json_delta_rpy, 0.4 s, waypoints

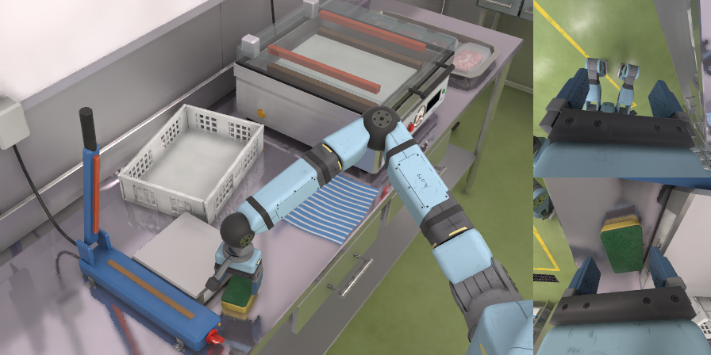R 529 -505 924, 0 -1 -100, 87 -48 0, 77. L 575 -14 1071, 0 0 -100, 0 -100 0, 94. Camera 609 420 2071, -11 -74 -66, -99 15 1

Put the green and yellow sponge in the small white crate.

{"right": {"position": {"x": 3.4, "y": 1.6, "z": -10.5}}, "left": {"position": {"x": 0.1, "y": 0.1, "z": -0.1}}}
